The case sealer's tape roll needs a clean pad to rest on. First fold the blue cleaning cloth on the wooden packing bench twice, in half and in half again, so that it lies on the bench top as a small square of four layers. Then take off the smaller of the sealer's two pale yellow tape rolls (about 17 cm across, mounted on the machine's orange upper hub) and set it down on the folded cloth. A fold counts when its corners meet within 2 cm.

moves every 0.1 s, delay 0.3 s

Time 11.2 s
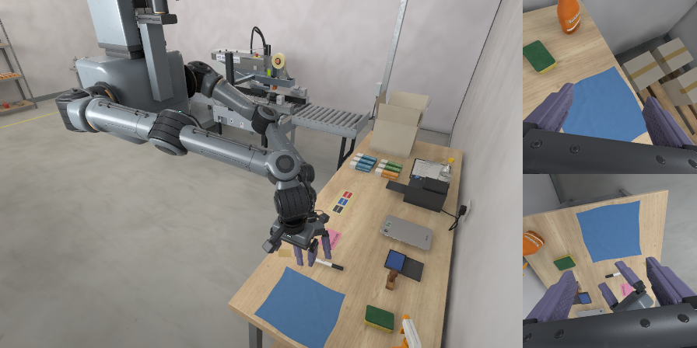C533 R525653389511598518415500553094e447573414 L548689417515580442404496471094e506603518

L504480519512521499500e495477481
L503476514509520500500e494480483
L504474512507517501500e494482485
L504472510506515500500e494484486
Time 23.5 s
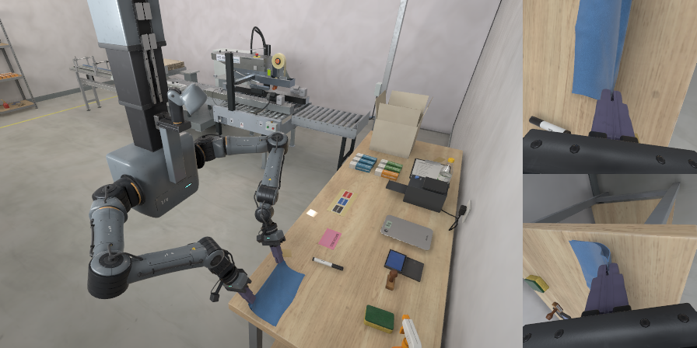C533 R493740413554584491428552546002e405653372 L521740459532583455428552545002e520648554

R490497506500500500535 L490497506500500500523
R492486506501500502500e501488500 L492486505501500502500
R492477506502500504500e502481501 L492477505503500504500
R493477505503500504500e500482500 L493477505503500505500
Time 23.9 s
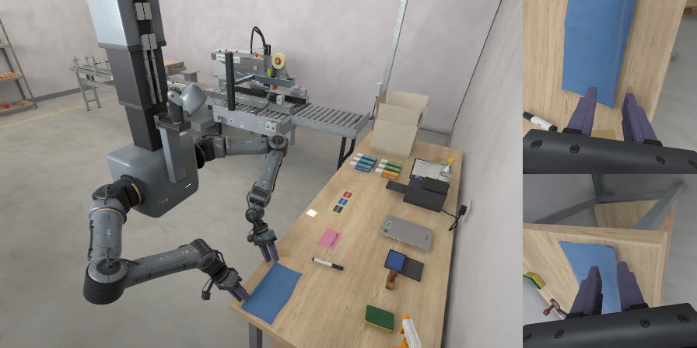C533 R486743417557581488430556544032e402657371 L514744463536581453430556544043e520652556

R495483503502500504500 L495483503502501504500
R496492501 L497491503502500502500
R499496501
L500500499
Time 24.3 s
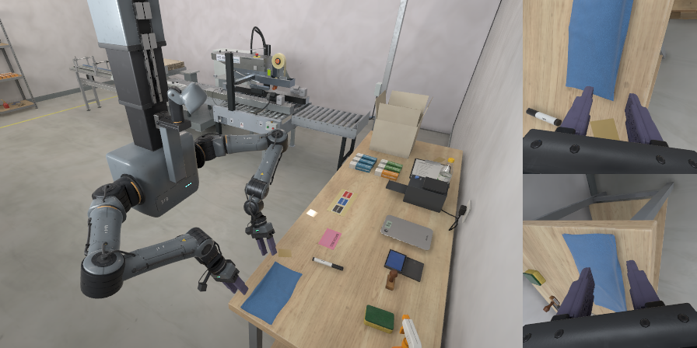C533 R483735419553584491427551546045e402651371 L511735465531584455427551546045e520646557

hold
hold
hold
R505499499500497502506 L498500499499497502506
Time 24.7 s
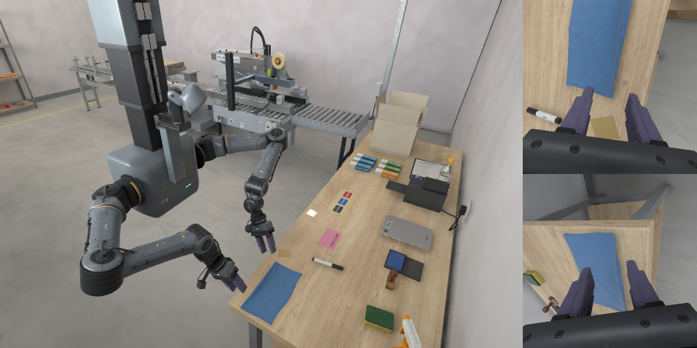C533 R482733420552585491427550546045e402649371 L510733465530585457427550546045e520644558

R509498498500494505512 L495500497497492505512
R516495496499490509500 L493499494495485509500
R521493495498486512518 L490499493494480512518e500501490
R524492494498484514500 L489498492493477514500e500502488
R525491493498484515506 L488498492492475515512e500504490
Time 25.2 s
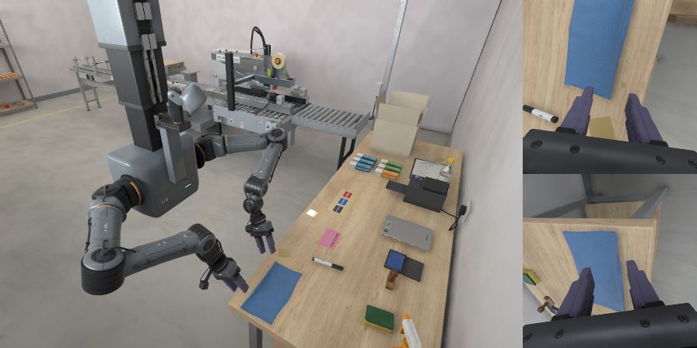C533 R484733419549587493423547543045e403648371 L509733465530585457422548541045e520645557

R525491493498484515500 L488499492492475515500e500504490
R525491493498483515505 L488499492492475515505e500505491
R525491493498483515500 L488499492492475515500
R524491493497482514500 L488499491493475514500
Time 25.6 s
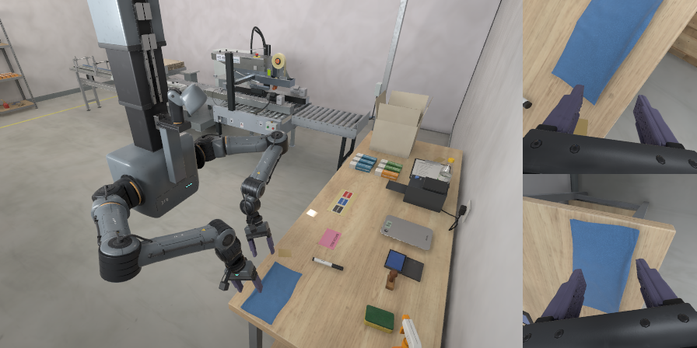C533 R494729417531595500407530522069e414643378 L505733461527586457406533506069e520646552

R523495498497480511500 L490500490494476511500
R521500503498478508500 L494502488494478508500
R519507510499474504500 L497504486495480504500
R517512515499471501500 L499504484497481500500
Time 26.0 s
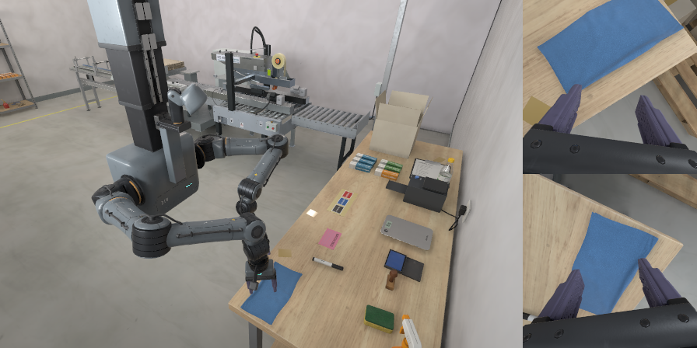C533 R505725414508600502401508495074e431638393 L499732458524586456406510467074e520649548

R515515516499470500500 L500505483498481498500
R515515517500471500500 L501506483498482498500e486494456
R515514518500472500500 L501506485499483499500e483485459
R515513517500473499500 L502504487499484499500e482487462
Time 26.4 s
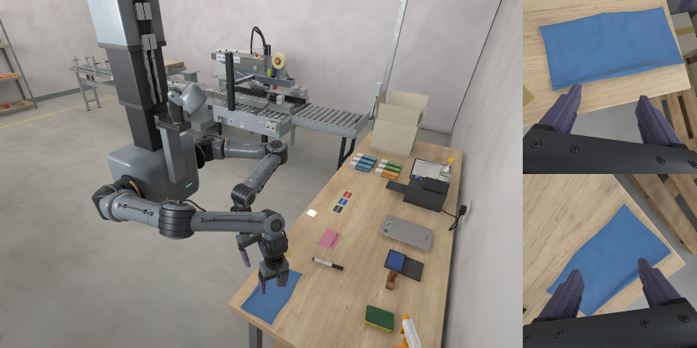C533 R514728418500600501410500457074e443638408 L498734452532585459421500439074e518651535

R511510512500480499500 L501503490499488499500e485490472
R506507507500487500500 L500502493499492499500e489491482
R503503503500494500500
L500500499
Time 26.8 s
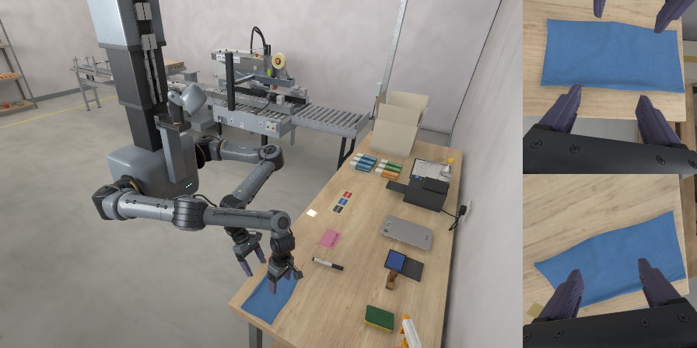C533 R521734426500600501437501422074e449642419 L498736445544584467440500420074e512647517

R501500500
hold
R500500500
hold
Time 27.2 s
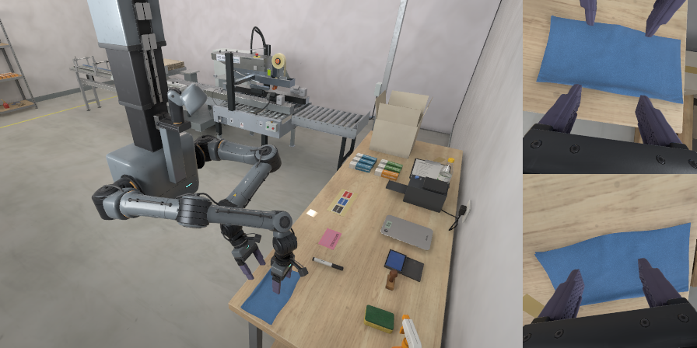C533 R522736428500600501447501415074e450643422 L498737443547583470446500416074e509645512

hold
hold
R499500499
hold
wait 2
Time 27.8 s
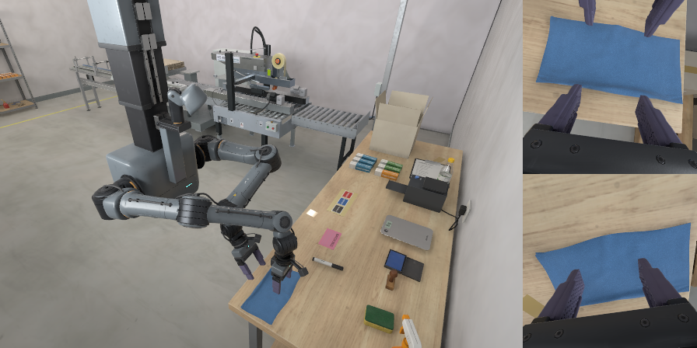C533 R522736428500600501446501416074e450643423 L498737443547583470446500416074e509645512

R501504500500499500500 L503504499500499500500e498498497
R502510500499498500500 L506509496500498500500e497500495
R502517500499498500500 L510514493500497500500e497505494
R502522500500498500500 L512518492500497500500
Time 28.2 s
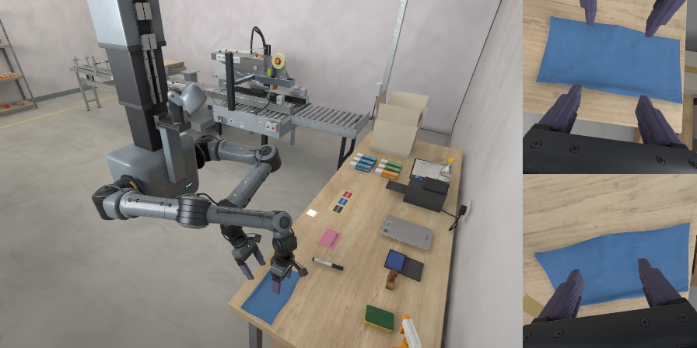C533 R522736428500600501446501416074e450643422 L498737443547583470446500416074e509645512

R502521500500498499500 L511517492
R501518500e501517501 L510515493500499500500
R501513500e501516502 L507511495
R500509500e500511502 L504507497
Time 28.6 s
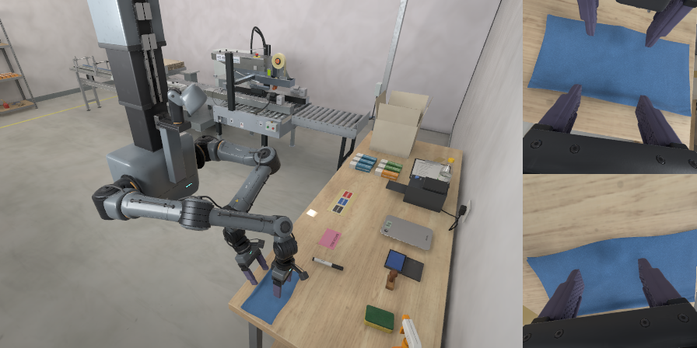C533 R523743428500600500449500414074e451648424 L503742440548583472449500414074e507647510

R500505500e500505501 L502504499
R500502500e499502500
hold
hold
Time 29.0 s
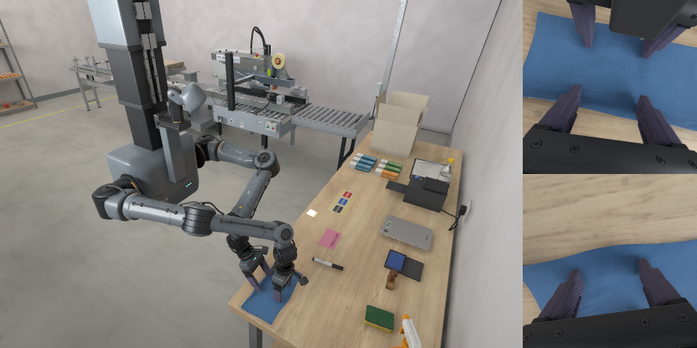C533 R523749428501600500450500414074e452654425 L506748438548583472450500413074e507650509

hold
hold
R500501500 L501501500
R500502500 L501502500
